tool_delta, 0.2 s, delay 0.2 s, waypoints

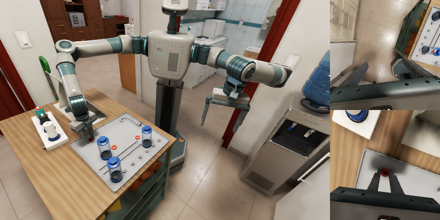R -396 708 615, 0 100 0, 45 0 89, 29. L 268 429 488, 0 100 0, -97 0 24, 128. Base. Camera 727, 5 60 80, 100 -8 0

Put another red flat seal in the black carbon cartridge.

R500499461500501500495 L500500500500500500500 B500500501
